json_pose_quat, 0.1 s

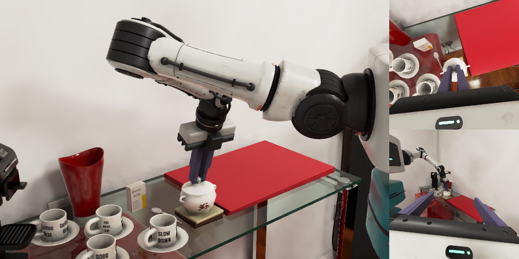R 440 -104 290, 0 100 -7, 100 0 -5, 128. L 365 486 113, 27 21 -94, 61 -79 0, 15. Camera -731 334 638, 93 13 -34, 13 -99 -2
{"right": {"position": [0.440, -0.104, 0.290], "rotation": [0.495, -0.530, -0.503, -0.470], "gripper": 0.128}, "left": {"position": [0.365, 0.486, 0.113], "rotation": [0.055, -0.931, -0.319, -0.166], "gripper": 0.015}}

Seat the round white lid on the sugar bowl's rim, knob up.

{"right": {"position": [0.440, -0.104, 0.291]}, "left": {"position": [0.365, 0.486, 0.111], "gripper": 0.000}}
